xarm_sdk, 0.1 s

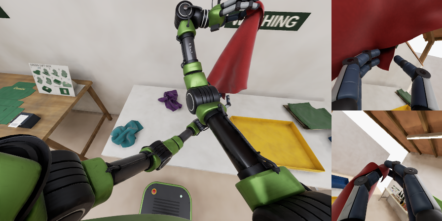R 650 -205 779, -39 -82 41, -58 57 59, 0, tips 0 -4 146, 12 3 147, -12 4 147. L 660 -276 350, 81 -36 47, -56 -70 44, 30, tips 0 24 146, 12 -23 147, -12 -23 146. Base. Head 8 52. Camera 110 10 862, 61 9 -79, 14 -99 0
right.set_servo_cartesian([649.6, -205.0, 778.6, 55.1, -44.3, 0.5])
right.set_gripper_position(0)
right.move_thumb(0.0, -4.4, 145.6)
right.move_index(11.5, 3.0, 147.3)
right.move_middle(-11.5, 3.9, 147.4)
left.set_servo_cartesian([660.4, -276.3, 350.1, 43.4, -50.2, 105.4])
left.set_gripper_position(204)
left.move_thumb(0.0, 24.3, 145.7)
left.move_index(11.5, -23.0, 146.7)
left.move_middle(-11.5, -23.0, 146.4)
base.move(0.0, 0.0, 0.0)
head.move(8.0, 52.0)

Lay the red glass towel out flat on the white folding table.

right.set_servo_cartesian([649.5, -204.8, 778.8, 55.1, -44.3, 0.5])
right.set_gripper_position(1)
right.move_thumb(0.0, 9.3, 138.9)
right.move_index(11.5, -8.2, 141.9)
right.move_middle(-11.5, -8.6, 141.5)
left.set_servo_cartesian([659.3, -280.3, 353.0, 43.4, -50.2, 105.3])
left.set_gripper_position(205)
left.move_thumb(0.0, 24.4, 145.6)
left.move_index(11.5, -23.2, 146.7)
left.move_middle(-11.5, -23.1, 146.3)
base.move(0.2, 0.1, 0.0)
